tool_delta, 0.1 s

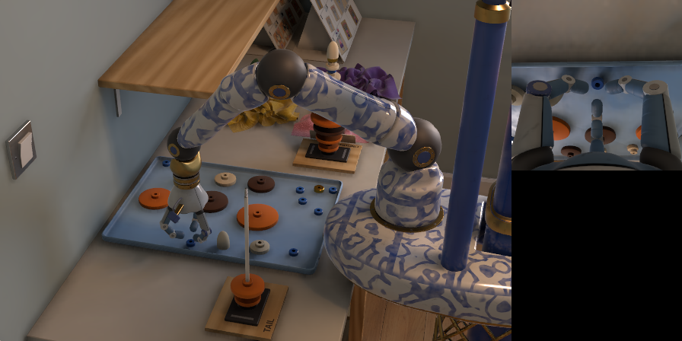R -162 1154 1535, 1 100 -1, -69 1 72, 27, tips 0 -21 133, 19 11 132, -18 11 132. Base. Camera 1184, 0 54 84, 100 1 0

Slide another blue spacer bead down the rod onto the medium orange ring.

R498501503499500500499t500500500i500500500m500500500 B500500500
